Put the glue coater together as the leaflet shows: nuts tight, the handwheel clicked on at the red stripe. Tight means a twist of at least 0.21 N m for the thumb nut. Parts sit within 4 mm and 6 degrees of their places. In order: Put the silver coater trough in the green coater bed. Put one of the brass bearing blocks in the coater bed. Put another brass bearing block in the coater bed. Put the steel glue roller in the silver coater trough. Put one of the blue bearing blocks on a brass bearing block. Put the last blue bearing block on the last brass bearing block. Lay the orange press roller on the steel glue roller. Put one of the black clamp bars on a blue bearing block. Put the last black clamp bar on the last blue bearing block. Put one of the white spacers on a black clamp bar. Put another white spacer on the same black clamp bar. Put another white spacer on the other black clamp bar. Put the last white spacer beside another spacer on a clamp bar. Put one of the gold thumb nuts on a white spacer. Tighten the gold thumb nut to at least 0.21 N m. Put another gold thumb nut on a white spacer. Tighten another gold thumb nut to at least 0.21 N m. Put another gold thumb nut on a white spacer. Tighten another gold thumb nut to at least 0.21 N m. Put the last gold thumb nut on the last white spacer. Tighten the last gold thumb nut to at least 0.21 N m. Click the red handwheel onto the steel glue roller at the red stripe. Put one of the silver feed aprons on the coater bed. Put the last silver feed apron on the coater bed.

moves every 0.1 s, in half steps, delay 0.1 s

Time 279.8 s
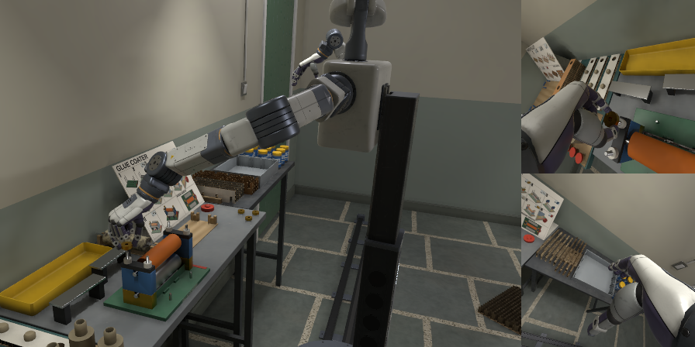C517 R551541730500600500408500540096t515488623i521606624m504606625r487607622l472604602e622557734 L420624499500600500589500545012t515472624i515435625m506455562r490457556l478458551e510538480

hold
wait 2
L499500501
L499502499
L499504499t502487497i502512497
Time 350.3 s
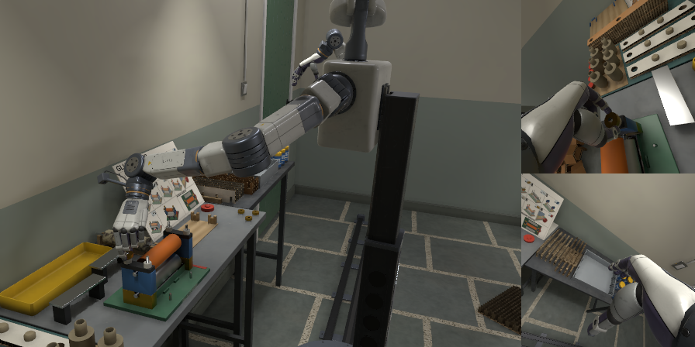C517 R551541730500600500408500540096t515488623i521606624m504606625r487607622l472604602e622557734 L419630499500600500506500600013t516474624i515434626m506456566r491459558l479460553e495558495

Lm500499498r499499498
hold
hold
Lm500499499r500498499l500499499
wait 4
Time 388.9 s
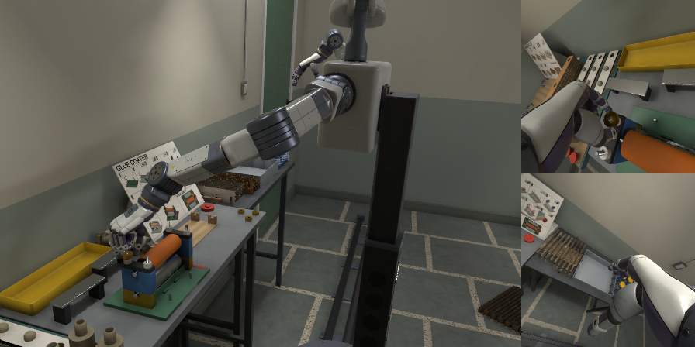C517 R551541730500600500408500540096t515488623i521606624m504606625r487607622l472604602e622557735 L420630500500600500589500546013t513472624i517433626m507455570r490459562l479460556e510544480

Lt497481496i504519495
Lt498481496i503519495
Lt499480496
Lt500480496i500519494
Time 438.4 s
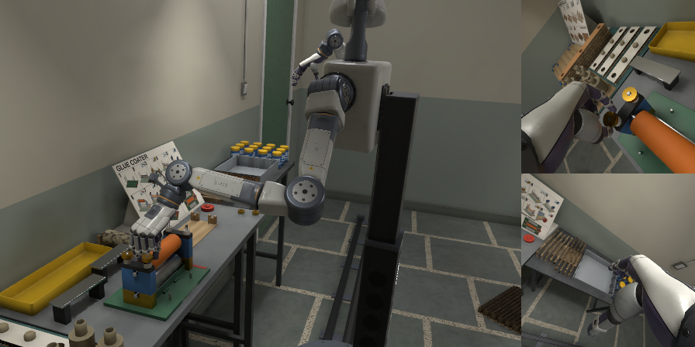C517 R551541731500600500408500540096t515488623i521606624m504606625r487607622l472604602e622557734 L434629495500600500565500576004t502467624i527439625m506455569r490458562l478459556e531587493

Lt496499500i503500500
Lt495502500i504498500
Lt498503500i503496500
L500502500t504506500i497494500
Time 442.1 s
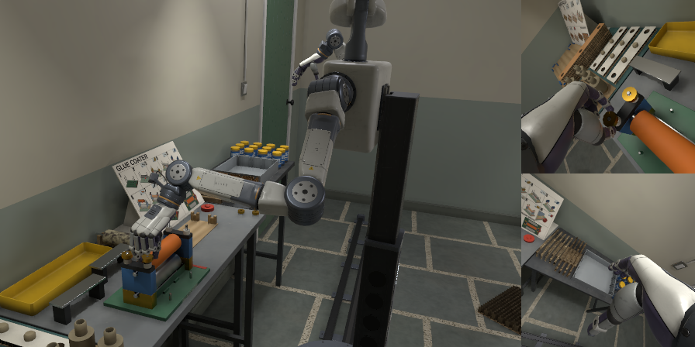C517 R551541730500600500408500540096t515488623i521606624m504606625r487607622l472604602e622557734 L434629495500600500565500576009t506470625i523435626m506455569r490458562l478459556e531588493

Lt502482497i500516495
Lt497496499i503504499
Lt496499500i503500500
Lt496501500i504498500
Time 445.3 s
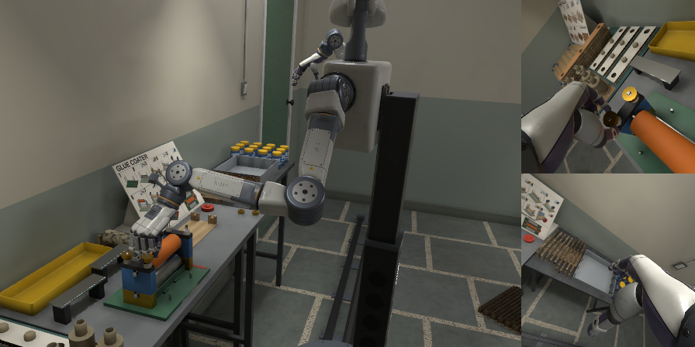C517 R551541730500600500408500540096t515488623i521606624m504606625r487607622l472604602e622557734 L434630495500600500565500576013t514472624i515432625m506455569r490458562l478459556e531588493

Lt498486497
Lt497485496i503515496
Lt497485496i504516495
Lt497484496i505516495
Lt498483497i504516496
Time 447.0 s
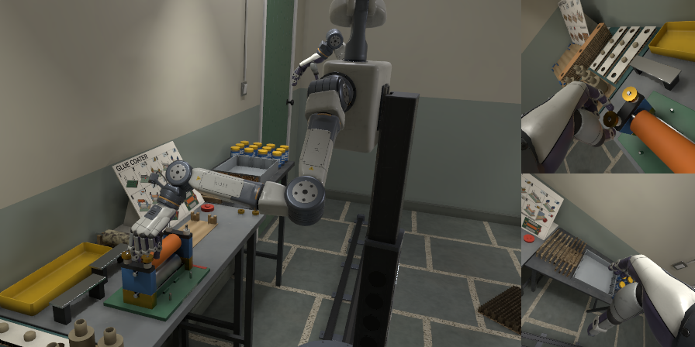C517 R551541730500600500408500540096t515488623i521606624m504606625r487607622l472604602e622557734 L434630495500600500565500576018t512475624i517430625m506455569r490458562l478459556e531588493

Lt502486498i500514498
Lt502485497i502515497
Lt499487497i503515497
Lt498487497
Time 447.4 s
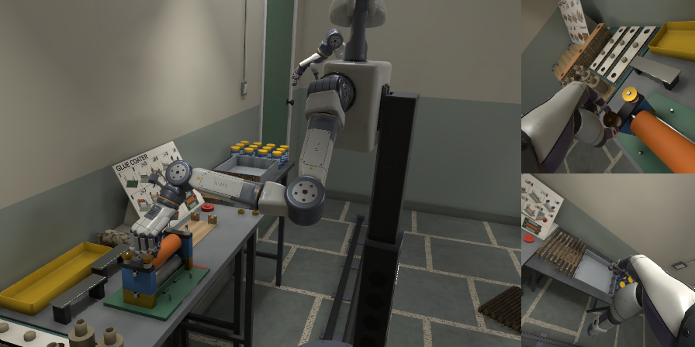C517 R551541730500600500408500540096t515488623i521606624m504606625r487607622l472604602e622557734 L434630495500600500565500576012t514471624i515433625m506455569r490458562l478459556e531588493

Lt497486497i504515496
L500502500t497485497i504515496
Lt497484497i504515496
Lt499483497i504516496
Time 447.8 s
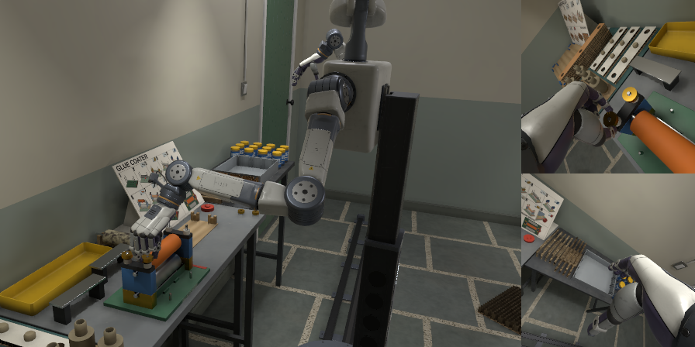C517 R551541730500600500408500540096t515488623i521606624m504606625r487607622l472604602e622557734 L434630495500600500565500576010t508470624i520435625m506455569r490458562l478459556e531588493

Lt500483497i502516495
Lt502483497i500516495
Lt504484498
Lt497499500i504501500
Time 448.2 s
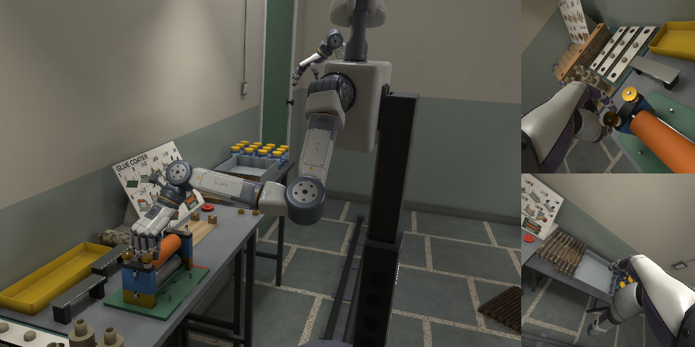C517 R551541730500600500408500540096t515488623i521606624m504606625r487607622l472604602e622557734 L434630495500600500565500576003t501466624i527439625m506455569r490458562l478459556e531588493

Lt496502500i505498500
Lt498504500i503497500
Lt504507500i497494500
Lt511508500i490492500
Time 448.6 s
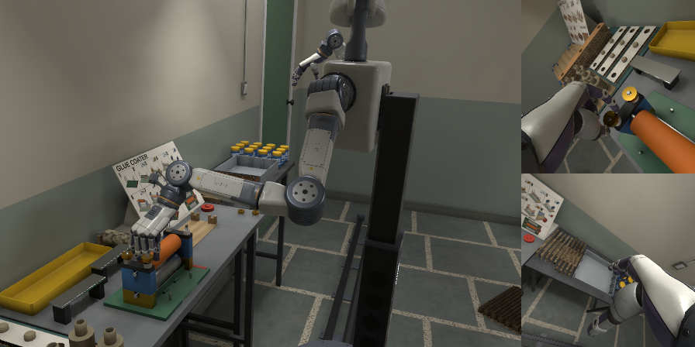C517 R551541730500600500408500540096t515488623i521606624m504606625r487607622l472604602e622557734 L434630495500600500565500576006t497468624i532437625m506455569r490458562l478459556e531588493

Lt515507500i486493500
Lt512503500i488497500
Lt507496499i493504499
Lt503489498i498512498
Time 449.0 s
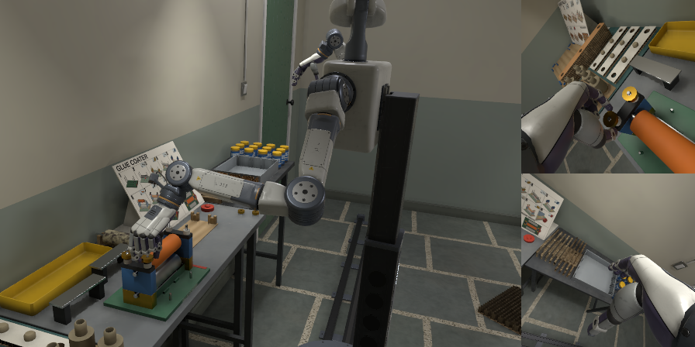C517 R551541730500600500408500540096t515488623i521606624m504606625r487607622l472604602e622557734 L434630495500600500565500576017t513475624i516430625m506455569r490458562l478459556e531588493

Lt502485497i501515497
Lt498487497i502515497
Lt498487497i503514497
Lt498486497i504514496
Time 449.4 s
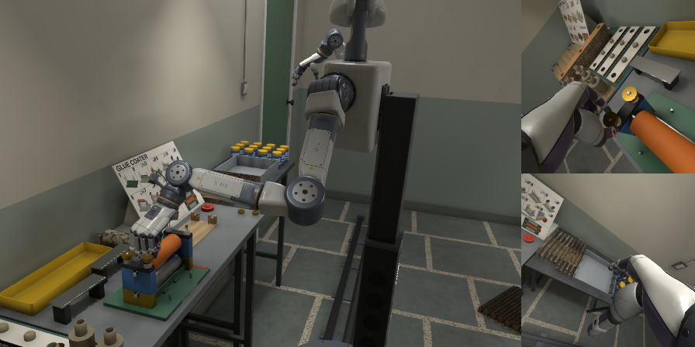C517 R551541730500600500408500540096t515488623i521606624m504606625r487607622l472604602e622557734 L434630495500600500565500576012t513471624i516434625m506455569r490458562l478459556e531588493

Lt497485497i504515496
Lt497484497i504515496
Lt498483497i504516496
Lt499483497
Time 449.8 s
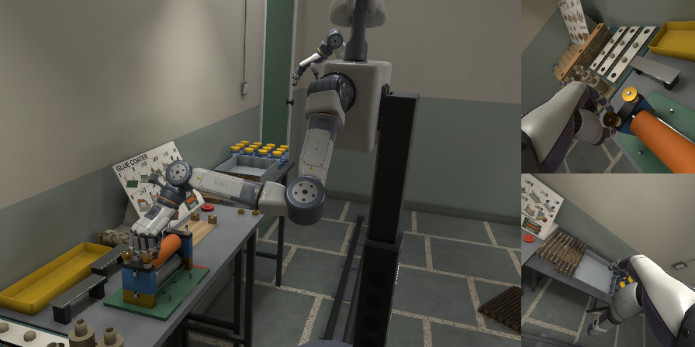C517 R551541730500600500408500540096t515488623i521606624m504606625r487607622l472604602e622557734 L434630495500600500565500576009t506469624i523436626m506455569r490458562l478459556e531588493

Lt501482497i501516495
Li499515495
Lt497497500i503502500
Lt496501500i504499500
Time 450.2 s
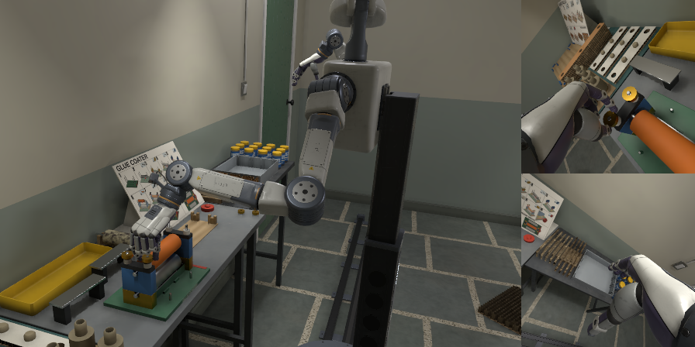C517 R551541730500600500408500540096t515488623i521606624m504606625r487607622l472604602e622557734 L434630495500600500565500576003t500466624i529439625m506455569r490458562l478459556e531588493

Lt496502500i503498500
Lt501504500i499495500
Lt508507500i493493500
Lt514508500i487492500
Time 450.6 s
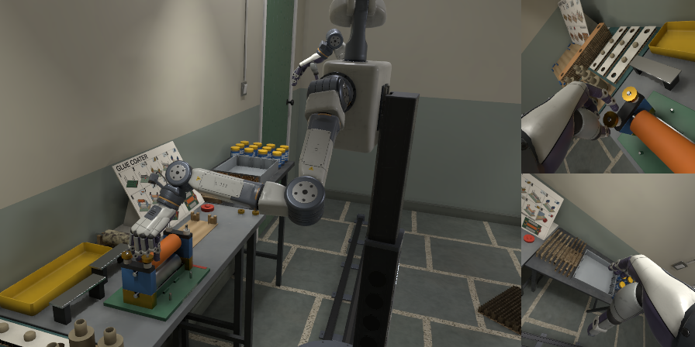C517 R551541730500600500408500540096t515488623i521606624m504606625r487607622l472604602e622557734 L434630495500600500565500576010t500470624i528434625m506455569r490458562l478459556e531588493

Lt514506500i486495500
Lt509500499i491501499
Lt505491498i497509498
Lt502485497i501515497
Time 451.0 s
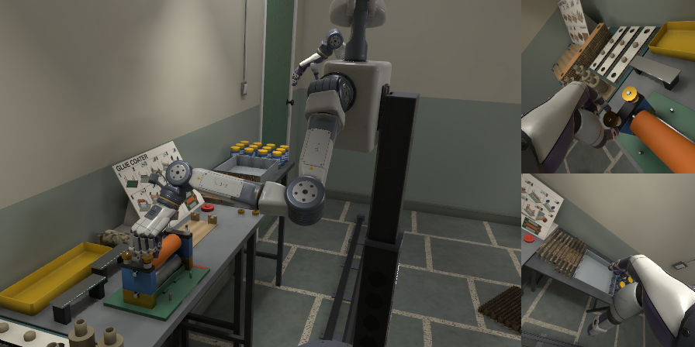C517 R551541730500600500408500540096t515488623i521606624m504606625r487607622l472604602e622557734 L434630495500600500565500576014t514473624i515432625m506455569r490458562l478459556e531588493

Lt499486497i502515497
hold
Lt498486496i503514496
Lt498486497i504515496
Lt497485497i505515496
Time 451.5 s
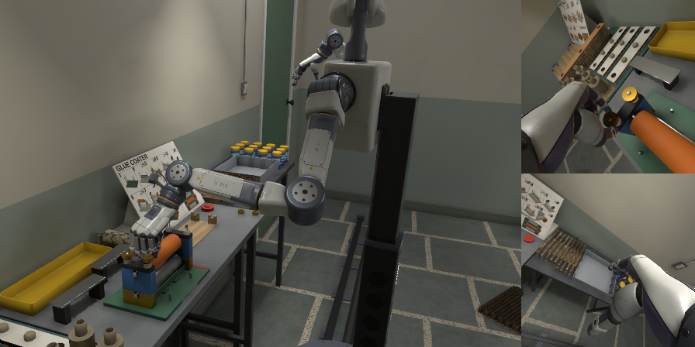C517 R551541730500600500408500540096t515488623i521606624m504606625r487607622l472604602e622557734 L434630495500600500565500576012t512471624i516434625m506455569r490458562l478459556e531588493

Lt498483497i505516496
Lt498482497
Lt500482497i501516496
Li499516495
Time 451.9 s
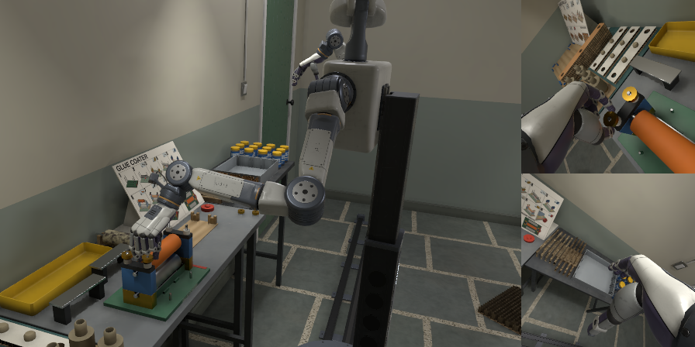C517 R551541730500600500408500540096t515488623i521606624m504606625r487607622l472604602e622557734 L434630495500600500565500576008t504469624i525436625m506455569r490458562l478459556e531588493

Lt497496500i503504500
Lt496499500i504501500
Lt496501500i505499500
Lt499503499i502497499
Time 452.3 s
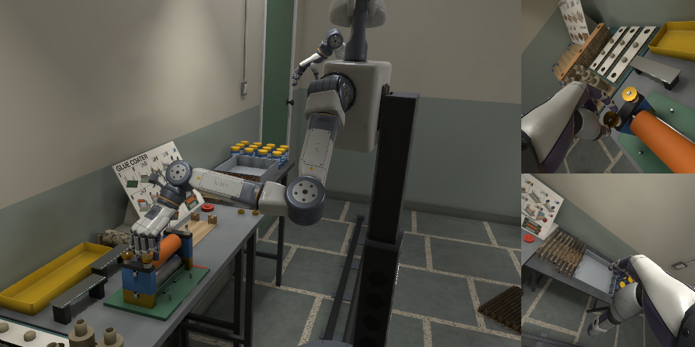C517 R551541730500600500408500540096t515488623i521606624m504606625r487607622l472604602e622557734 L434630495500600500565500576004t498467624i530439626m506455569r490458562l478459556e531588493

Lt505506500i495493500
Lt512508500i488492500
Lt515507500i485494500
Lt512502499i490499499
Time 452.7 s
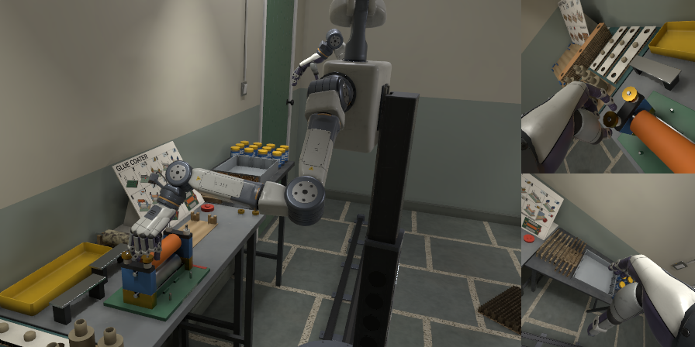C517 R551541730500600500408500540096t515488623i521606624m504606625r487607622l472604602e622557734 L434630495500600500565500576015t506473624i523431625m506455569r490458562l478459556e531588493

Lt506495499i495506499
Lt503487498i500513498
Lt502485497i501515497
Lt498486497i502514497
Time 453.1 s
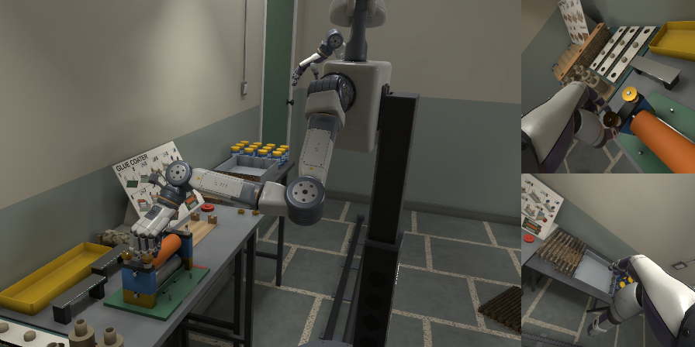C517 R551541730500600500408500540096t515488623i521606624m504606625r487607622l472604602e622557734 L434630495500600500565500576012t514472624i515433625m506455569r490458562l478459556e531588493

Li503514496
Lt498486497i504515496
Lt497485497i504515496
Lt497484497i504515496
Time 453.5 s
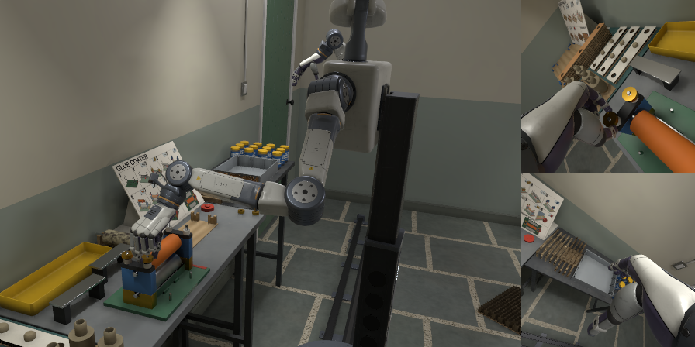C517 R551541730500600500408500540096t515488623i521606624m504606625r487607622l472604602e622557734 L434630495500600500565500576011t511471624i518434625m506455569r490458562l478459556e531588493

Lt498483497i504516496
Lt499482497i502516496
Lt501482497i500516495
Li498515495
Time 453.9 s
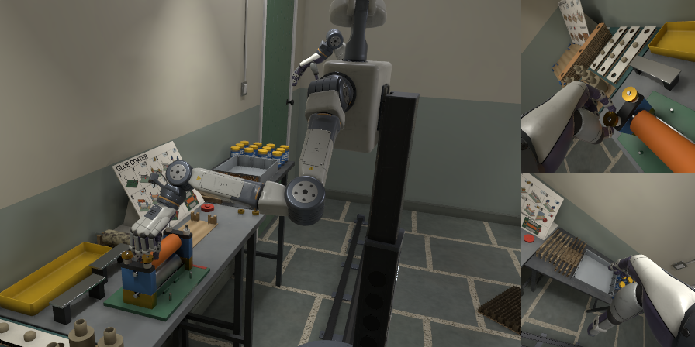C517 R551541730500600500408500540096t515488623i521606624m504606625r487607622l472604602e622557734 L434630495500600500565500576006t503468624i526437626m506455569r490458562l478459556e531588493

Lt497498500i504502500
Lt496501500i505499500
Lt497502500i503498500
Lt502505500i498495500
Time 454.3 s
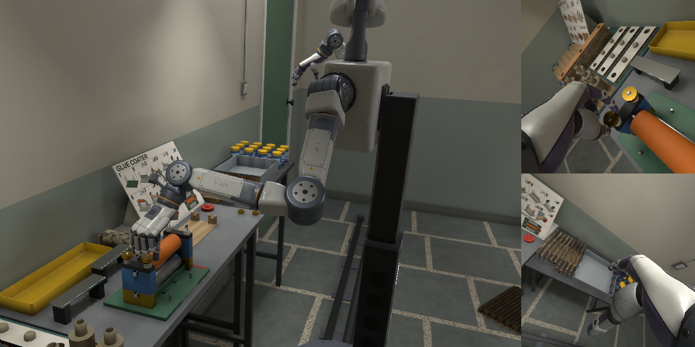C517 R551541730500600500408500540096t515488623i521606624m504606625r487607622l472604602e622557734 L434630495500600500565500576005t498467624i531439625m506455569r490458562l478459556e531588493

Lt509508500i491492500
Lt514508500i486492500
Lt514504499i488496499
Lt509498499i493503499
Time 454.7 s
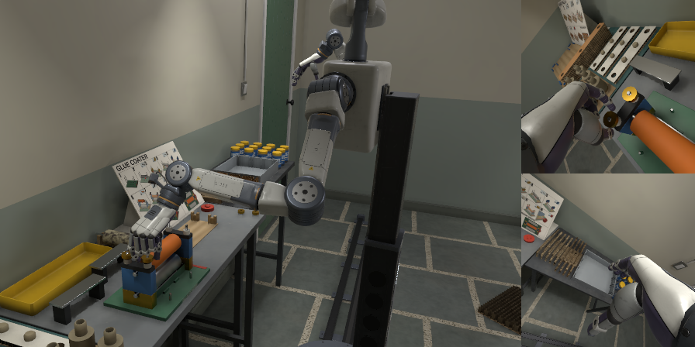C517 R551541730500600500408500540096t515488623i521606624m504606625r487607622l472604602e622557734 L434630495500600500565500576017t509474624i520430625m506455569r490458562l478459556e531588493

Lt504490498i498511498
Lt502485497i501515497
Lt499486497i502515497
Lt498486497
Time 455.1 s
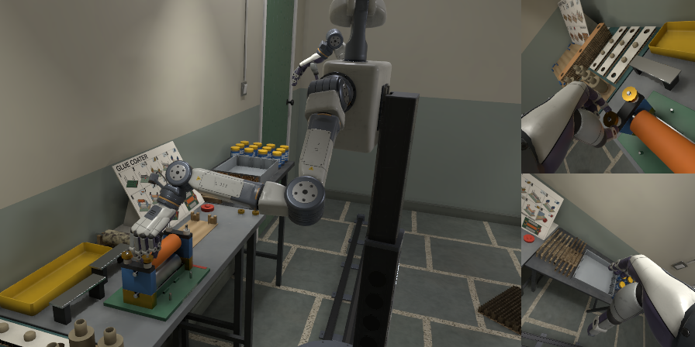C517 R551541730500600500408500540096t515488623i521606624m504606625r487607622l472604602e622557734 L434630495500600500565500576012t514472624i516433625m506455569r490458562l478459556e531588493

Lt498486497i503514496
L500502500t498485497i504515496
Lt497484497i504515496
Lt498483497i504516496
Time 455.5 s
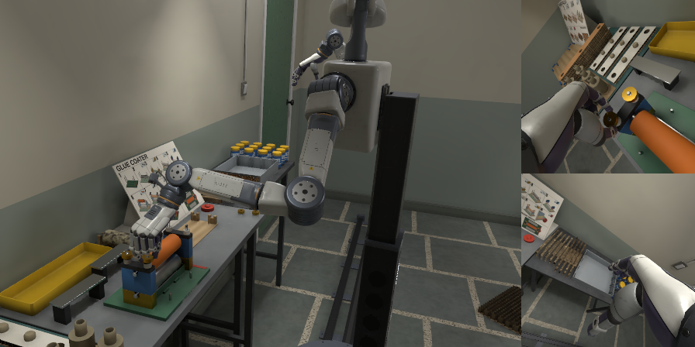C517 R551541730500600500408500540096t515488623i521606624m504606625r487607622l472604602e622557734 L434630495500600500565500576011t509471624i520434625m506455569r490458562l478459556e531588493

Lt499482497i503516496
Lt500482497i501516496
Li499516495
Lt497497500i503503500
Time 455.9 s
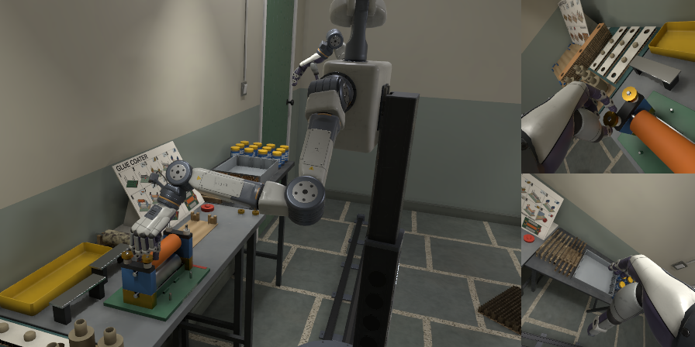C517 R551541730500600500408500540096t515488623i521606624m504606625r487607622l472604602e622557734 L434630495500600500565500576004t501467624i527439625m506455569r490458562l478459556e531588493

Lt496500500i504500500
Lt497501500i504498500
Lt500503500i500496500
Lt507507500i494493500
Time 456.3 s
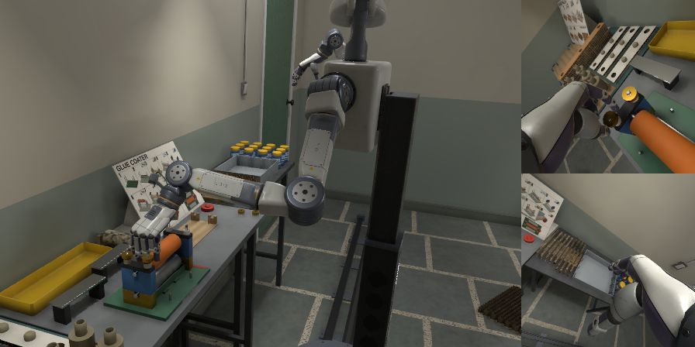C517 R551541730500600500408500540096t515488623i521606624m504606625r487607622l472604602e622557734 L434630495500600500565500576006t497468624i532438625m506455569r490458562l478459556e531588493

Lt513508500i487492500
Lt515507500i486494500
Lt510501499i490500499
Lt505493498i496508498
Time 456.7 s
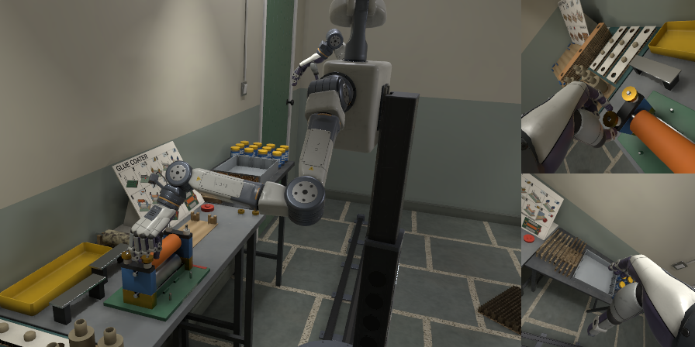C517 R551541730500600500408500540096t515488623i521606624m504606625r487607622l472604602e622557734 L434630495500600500565500576017t513475624i516430625m506455569r490458562l478459556e531588493

Lt502486497i500514497
Lt502485497i502515497
Lt499486497
Lt498486497i503514496
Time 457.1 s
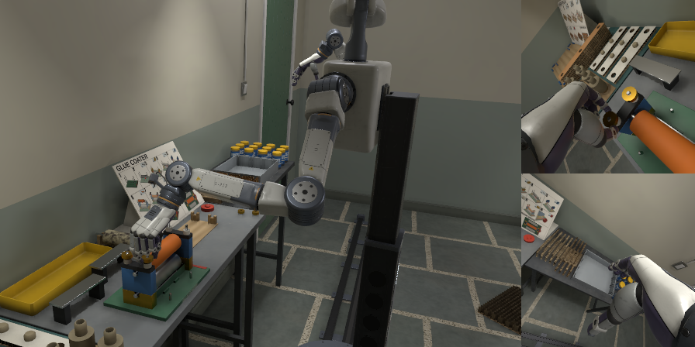C517 R551541730500600500408500540096t515488623i521606624m504606625r487607622l472604602e622557734 L434630495500600500565500576012t513472624i515433625m506455569r490458562l478459556e531588493

Lt498485497i504515496
Lt497485497i505515496
Lt497483497i504516496
Lt498482497i503516496
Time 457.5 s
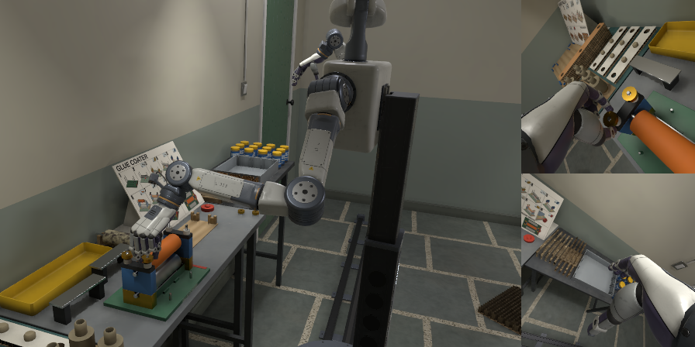C517 R551541730500600500408500540096t515488623i521606624m504606625r487607622l472604602e622557734 L434630495500600500565500576011t508471624i522435625m506455569r490458562l478459556e531588493

Lt500482497i502517496
Lt502482497
Lt504483497i498515495
Lt497498500i503500500
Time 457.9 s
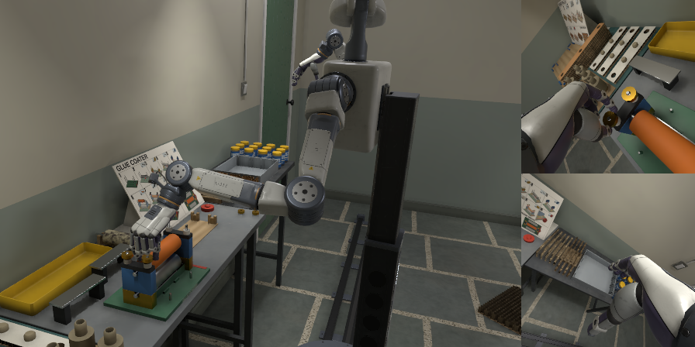C517 R551541731500600500408500540096t515488623i521606624m504606625r487607622l472604602e622557734 L434630496500600500565500576004t501466624i528440625m506455569r490458562l478459556e531588493

Lt495501500i504498500
Lt498502500i503497500
Lt503505499i497494499
Lt511508500i490492500
